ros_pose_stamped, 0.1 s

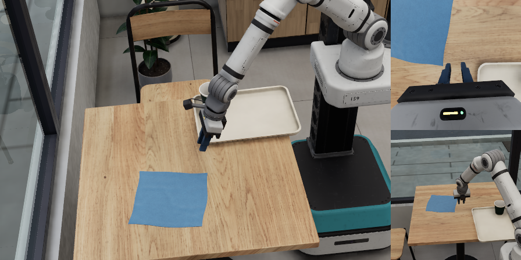R 339 -578 84, 3 -32 -95, -100 -9 0, 24. Camera 1753 -642 1421, -74 2 -67, 8 99 -6
pose: {position: {x: 0.3388, y: -0.5776, z: 0.0838}, orientation: {x: 0.727, y: -0.666, z: 0.121, w: 0.112}}
gripper: {position: 0.0242}

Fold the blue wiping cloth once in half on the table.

pose: {position: {x: 0.3799, y: -0.5863, z: 0.0643}, orientation: {x: 0.723, y: -0.663, z: 0.145, w: 0.130}}
